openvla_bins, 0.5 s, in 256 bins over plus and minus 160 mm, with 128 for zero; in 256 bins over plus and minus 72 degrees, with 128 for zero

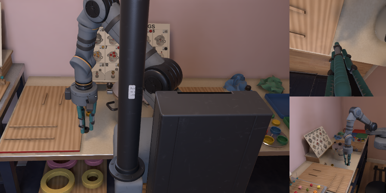R -242 126 1246, -7 84 54, 42 -47 78, 28. Base. Camera 864, 7 -84 -54

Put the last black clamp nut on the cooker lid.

149 66 93 127 137 134 49 128 128 128
